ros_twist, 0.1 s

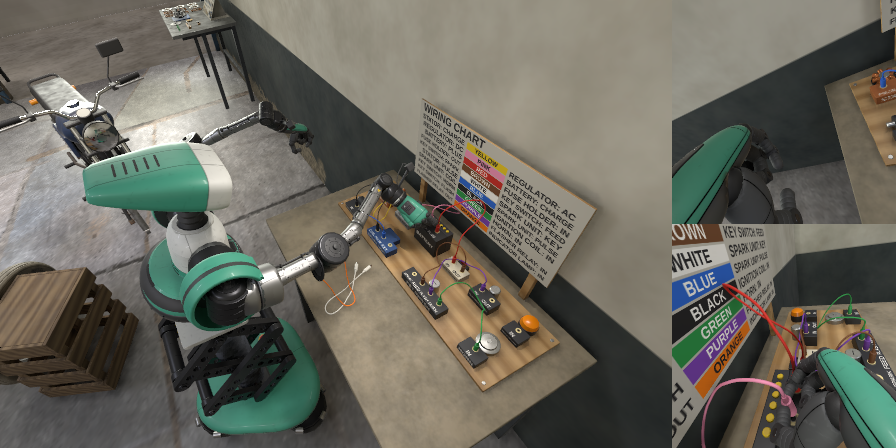R 754 -182 115, 67 -20 -71, -22 -97 6, 0, tips 17 35 106, 19 55 107, 7 45 63, -10 44 55, -22 42 51. L 528 320 223, 3 -9 -100, -97 -26 0, 13, tips 17 -27 106, 18 -67 107, 6 -44 74, -10 -40 66, -22 -39 59. Base. Camera 95 -755 984, 31 62 -72, 85 -52 -8

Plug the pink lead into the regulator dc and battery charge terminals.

right_twist: {linear: {x: 0.000, y: 0.000, z: 0.000}, angular: {x: 0.00, y: 0.00, z: 0.00}}
right_gripper: {position: 0.000}
right_thumb: {thumb_x: 0.010, thumb_y: 0.021, thumb_z: -0.011}
right_index: {index_x: 0.011, index_y: -0.011, index_z: -0.010}
right_middle: {middle_x: 0.000, middle_y: 0.000, middle_z: 0.000}
right_ring: {ring_x: 0.000, ring_y: 0.000, ring_z: 0.000}
right_little: {little_x: 0.000, little_y: 0.000, little_z: 0.000}
left_twist: {linear: {x: 0.000, y: 0.000, z: 0.000}, angular: {x: 0.00, y: 0.00, z: 0.00}}
left_gripper: {position: 0.014}
left_thumb: {thumb_x: 0.000, thumb_y: 0.000, thumb_z: 0.000}
left_index: {index_x: 0.000, index_y: 0.000, index_z: 0.000}
left_middle: {middle_x: 0.000, middle_y: 0.000, middle_z: 0.000}
left_ring: {ring_x: 0.000, ring_y: 0.000, ring_z: 0.000}
left_little: {little_x: 0.000, little_y: 0.000, little_z: 0.000}
cmd_vel: {linear: {x: 0.000, y: 0.000}, angular: {z: 0.00}}
